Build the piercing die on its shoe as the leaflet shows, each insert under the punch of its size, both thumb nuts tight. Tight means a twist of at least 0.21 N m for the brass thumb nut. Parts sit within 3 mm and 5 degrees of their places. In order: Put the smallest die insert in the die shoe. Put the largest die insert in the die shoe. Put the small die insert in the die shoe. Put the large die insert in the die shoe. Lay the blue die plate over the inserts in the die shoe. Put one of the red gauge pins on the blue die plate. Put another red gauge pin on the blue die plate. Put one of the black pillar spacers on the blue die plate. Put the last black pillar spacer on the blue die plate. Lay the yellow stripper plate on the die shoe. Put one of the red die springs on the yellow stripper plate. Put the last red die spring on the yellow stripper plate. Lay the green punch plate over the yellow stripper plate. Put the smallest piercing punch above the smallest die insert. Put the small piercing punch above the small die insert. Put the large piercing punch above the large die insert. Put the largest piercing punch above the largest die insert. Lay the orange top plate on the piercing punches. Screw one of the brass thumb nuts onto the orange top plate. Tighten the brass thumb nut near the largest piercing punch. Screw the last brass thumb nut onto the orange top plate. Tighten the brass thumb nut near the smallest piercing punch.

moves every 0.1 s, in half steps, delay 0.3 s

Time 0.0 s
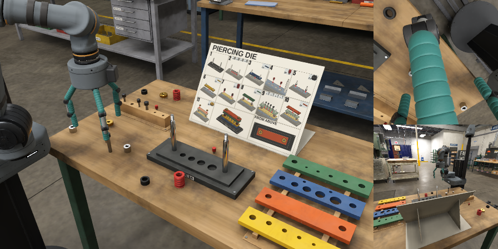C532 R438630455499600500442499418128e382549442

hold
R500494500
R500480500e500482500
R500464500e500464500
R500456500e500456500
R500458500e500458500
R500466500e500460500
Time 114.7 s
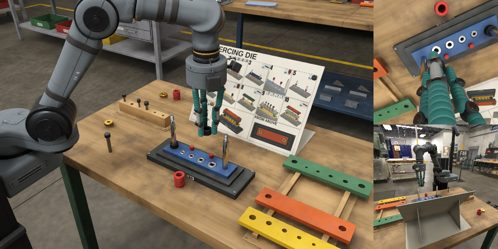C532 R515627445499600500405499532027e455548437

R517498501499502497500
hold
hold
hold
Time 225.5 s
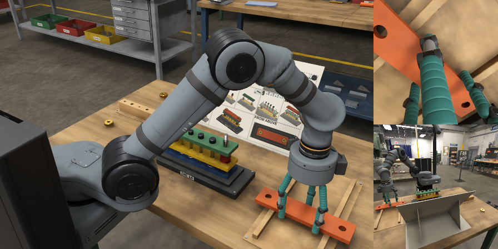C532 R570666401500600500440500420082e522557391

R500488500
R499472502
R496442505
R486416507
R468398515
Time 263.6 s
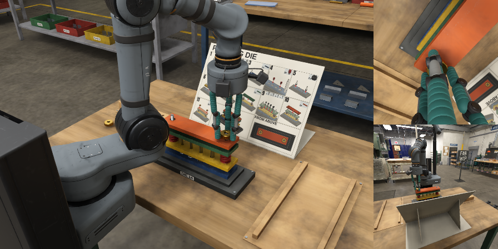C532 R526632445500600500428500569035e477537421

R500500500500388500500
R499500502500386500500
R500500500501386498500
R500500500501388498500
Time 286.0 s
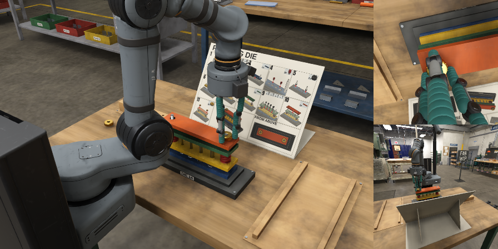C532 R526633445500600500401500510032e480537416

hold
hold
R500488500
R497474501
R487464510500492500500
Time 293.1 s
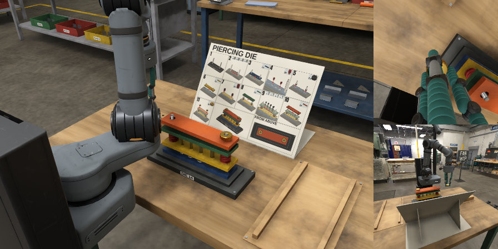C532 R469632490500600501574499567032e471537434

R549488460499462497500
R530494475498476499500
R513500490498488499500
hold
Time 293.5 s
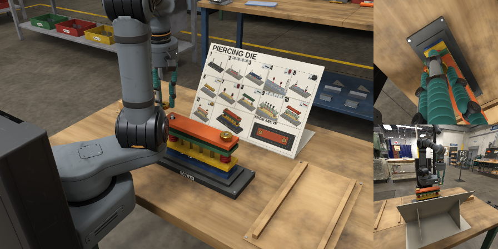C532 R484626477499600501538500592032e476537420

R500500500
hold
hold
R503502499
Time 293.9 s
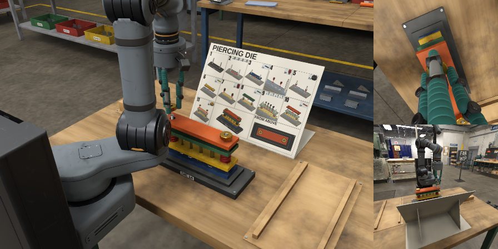C532 R488626474499600500527500596032e477537418

R504506495
R504510495
R503510499
R500510500
R500510500
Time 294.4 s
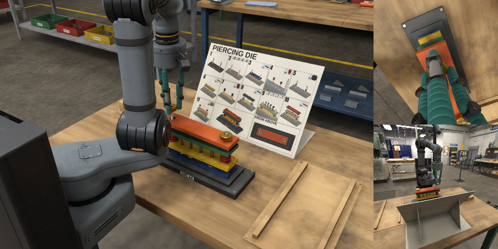C532 R489626473499600500527500596032e477537418

R500510500
R500510500
R500510500
R501510498
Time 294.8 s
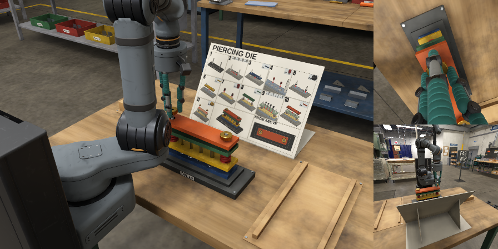C532 R489629473499600500527500596032e477537418

R501510498
R500510500
R501510498
R500500500
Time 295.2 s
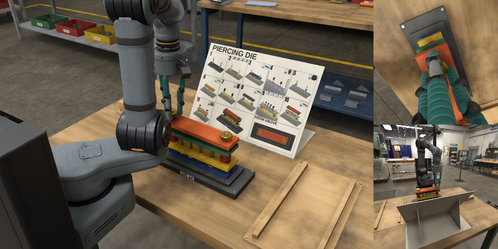C532 R489631473499600500527500596032e477537419

R501500498
hold
hold
hold
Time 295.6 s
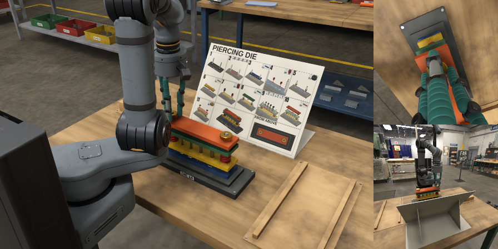C532 R489632473499600500527500596032e477537419

hold
R501500498500522500490
R501500498500548500500
R501500498497578501500
R501500498499602502500
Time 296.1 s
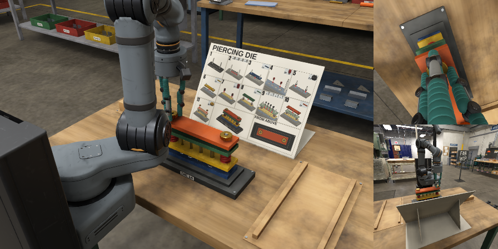C532 R489632473499600500529500596032e477537419

R501500498499612502500
R501500498499614502500
R501500498499614502500
R501500498498614504500
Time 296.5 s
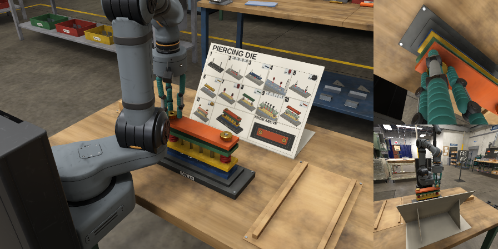C532 R489632473500600500580500560032e476537419

R501500498498614504500
R501500498499614502500
R501500498499612502500
R501500498499612502500
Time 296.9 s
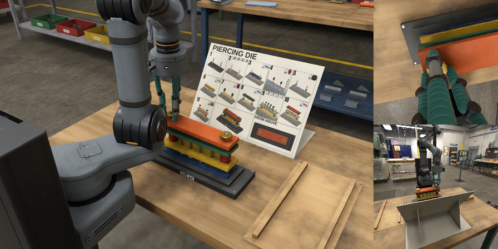C532 R489632473499600500598501479032e473537420

R501500498499614502500
R501500498499614502500
R502500496499612502500
R503500497501612503500e484500507
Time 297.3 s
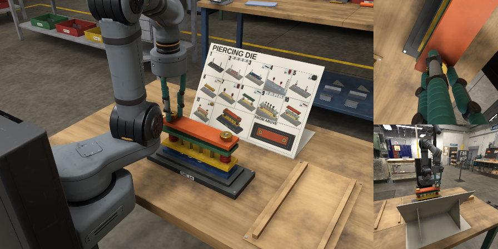C532 R489632473499600500549501413032e469537422

R503500497501614503500
R503500497499614502500
R503500497499614502500
R503500497499614502500
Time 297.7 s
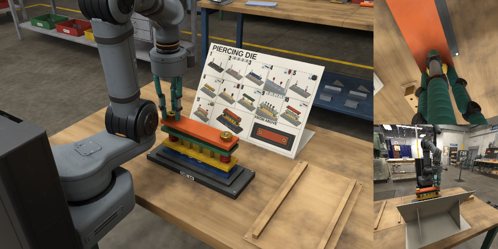C532 R489632473499600501466501406032e464537423

R503500497499612502500
R503500497499608502500
R503500497497594501500e486502514
R503500497497572501500
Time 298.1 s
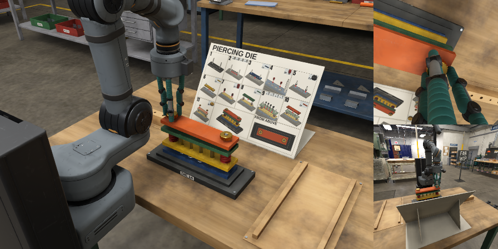C532 R489632473499600501407500464032e459537426

R503500497500540500500
hold
hold
R501500498500500500500
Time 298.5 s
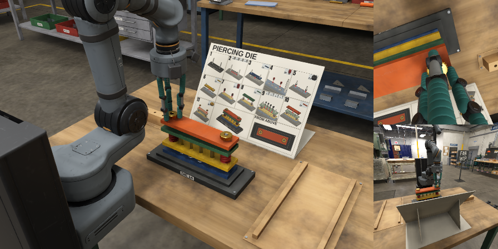C532 R488632473500600501403499525032e455537429

hold
hold
hold
R503500497500484500514
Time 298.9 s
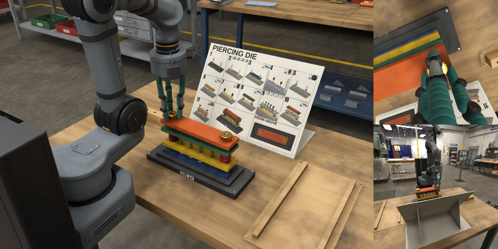C532 R488632473500600501404499528032e454537429

R503500497498466499508
R503500497498434499500
R500500500501406498500
R499500502503392499500
R499500502500390500500
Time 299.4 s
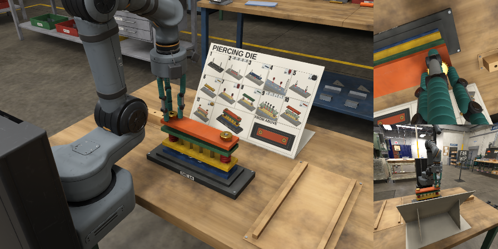C532 R489632473500600501401500517037e455537429

R500500500500390500500
R500500500500390500500
R500500500502392501500
R500500500502392501500
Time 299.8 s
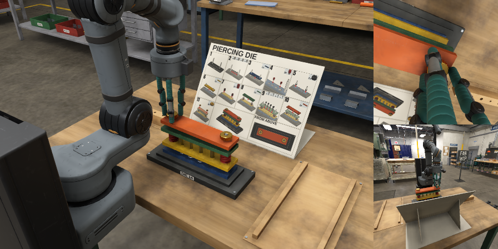C532 R489632473500600501417500445040e460537426

R500500500503390499500
R500500500501390498500
R500500500501392498500
R499500502500392500500
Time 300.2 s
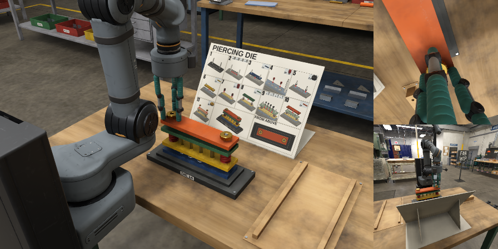C532 R489632473499600500484500401040e465537423

R500500500500390500500
R500500500500390500500
R500500500500392500500
R500500500500392500500
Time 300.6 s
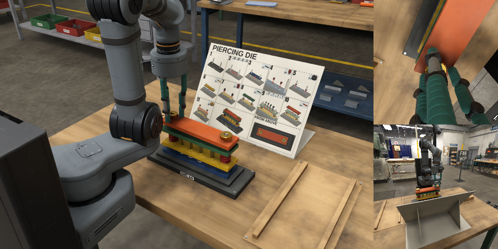C532 R489632473499600500562501421040e469537422

R500500500503390499500
R500500500503390499500
R500500500500392500500
R500500500500392500500
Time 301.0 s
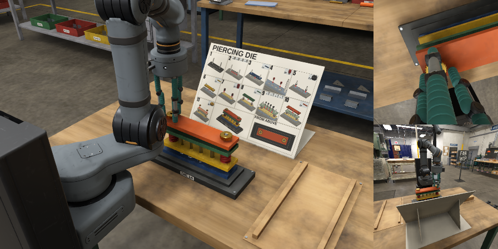C532 R489632473499600499600501492040e473537421

R500500500501390498500
R500500500501390498500
R500500500501390498500
R500500500501394498500
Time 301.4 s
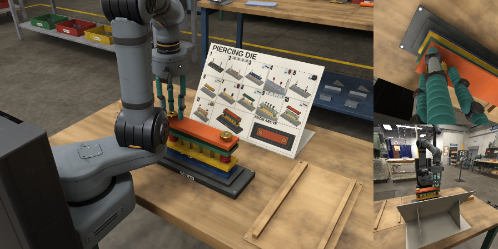C532 R489632473499600500574501568040e476537420

R500500500500410500500
R500500500500432500460
hold
R500500500500506500500
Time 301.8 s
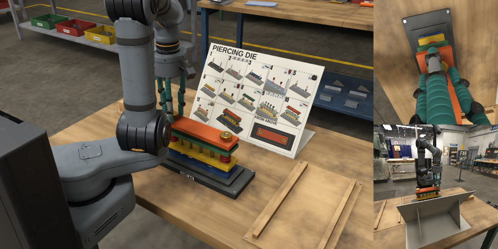C532 R489632473500600500500500600040e477537419

R500500500500552500500
R500500500499590502500
R503500499499608502500
R501500498499610502500
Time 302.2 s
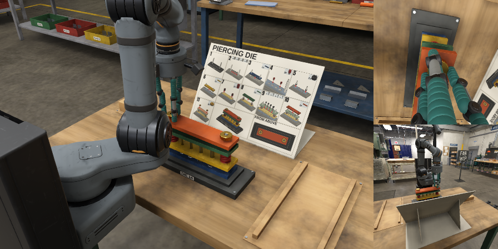C532 R489632473500600500474500597033e478537419

R501500498499610502500
R501500498499610502500
R501500498499610502500
R501500498499610502500e497500501
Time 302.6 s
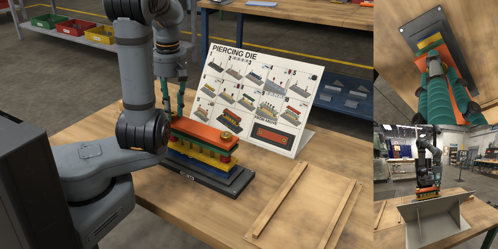C532 R489632473500600500546500589032e476537419

R501500498499610502500
R501500498499610502500
R501500498499610502500
R501500498499610502500
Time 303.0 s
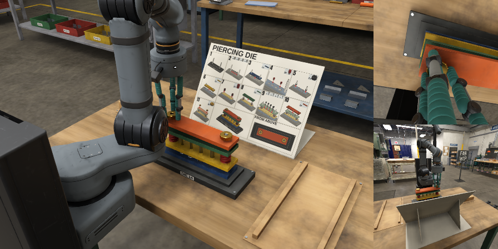C532 R489632473500600500596500527032e474537420

R501500498499608502500
R501500498499608502500
R501500498499610502500
R501500498499610502500
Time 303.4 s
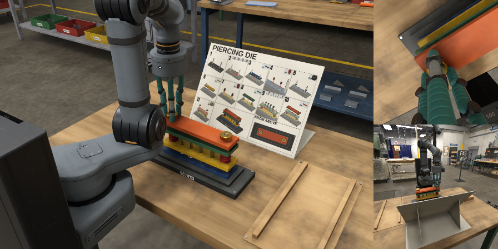C532 R489632473499600500585501447032e472537421

R501500498499610502500
R501500498499610502500
R503500499499608502500
R503500499499608502500
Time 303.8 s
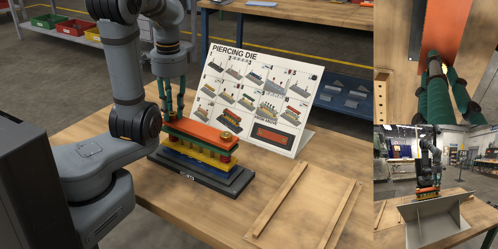C532 R489632473499600501519501402032e467537422

R503500499499610502500
R503500497499610502500e481500509
R503500497500610500500
R503500497500610500500
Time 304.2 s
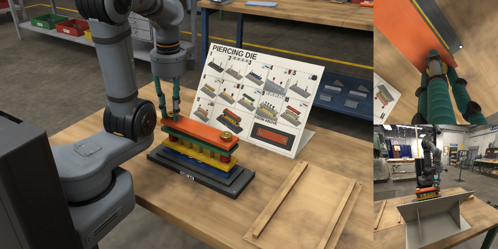C532 R489632473499600501441500419032e462537425

R503500497499608502500
R503500497499606502500
R503500497500592500500
R503500497500570500500
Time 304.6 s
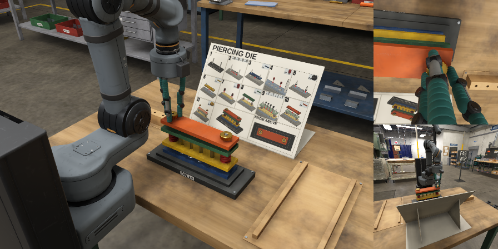C532 R489632473500600501401500489032e457537428

R503500497500540500500
hold
hold
R501500498500500500500
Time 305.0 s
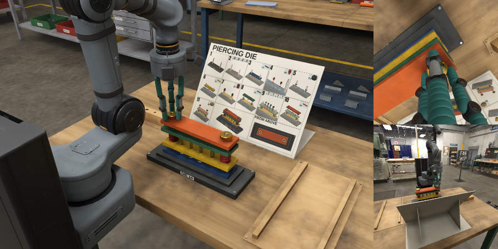C532 R488632473499600501416499554032e453537431

hold
hold
hold
R500500500500500500500
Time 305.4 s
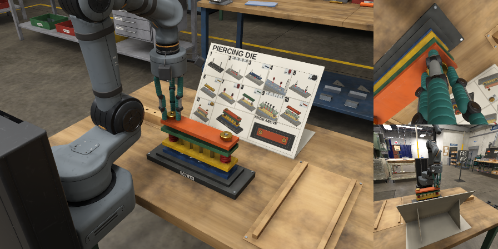C532 R488632473499600501420499560032e452537431

hold
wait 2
R501500498500496500514
R503500499500484500508
R503500497498466499500
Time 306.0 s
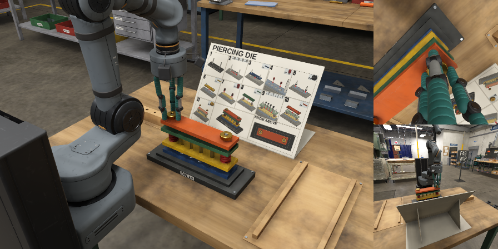C532 R488632473499600501420499560032e452537431

R503500499499432497500
R500500500501400498500
R500500500500386500500
R500500500500384500500
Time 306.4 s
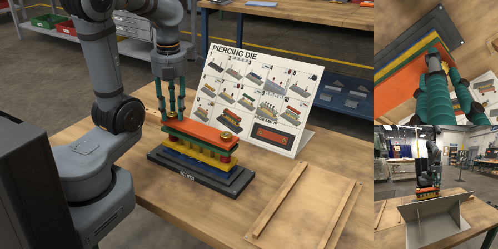C532 R489632473500600500410500544040e453537431

R500500500502384501500
R500500500502384501500
R500500500503384499500e532500481
R499500502501384498500
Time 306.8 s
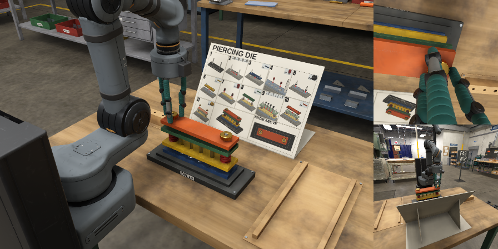C532 R489633473500600500408500462040e457537428

R500500500501386498500
R500500500500386500500
R500500500500384500500
R500500500502384501500
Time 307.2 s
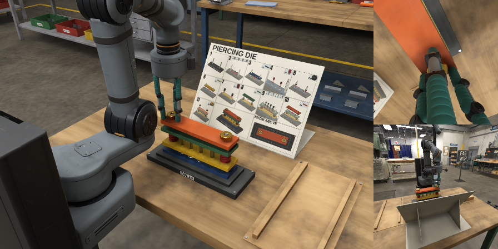C532 R489632473500600500471500404040e463537424

R500500500502384501500
R500500500500384500500
R500500500501384498500
R500500500501384498500
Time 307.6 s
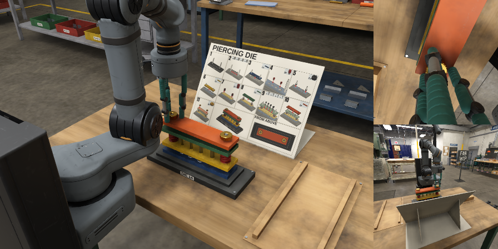C532 R489633473499600500554501416040e468537422

R500500500500384500500
R500500500500384500500
R499500502500384500500
R500500500501384498500
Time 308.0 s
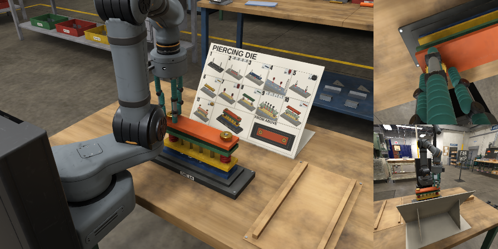C532 R489633473500600500599500488040e472537421

R500500500503384499500
R500500500501384498500
R500500500501384498500
R500500500500388500500
